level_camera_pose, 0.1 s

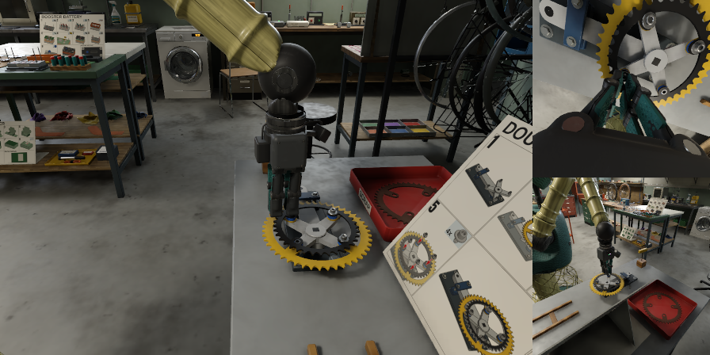R 32 345 522, 0 100 0, 17 0 -98, 8. Base. Camera 1312, 0 48 87, 100 0 0
R508586381500600500517500402008 B500500500

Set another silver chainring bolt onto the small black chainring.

R509586380500600500546500411017
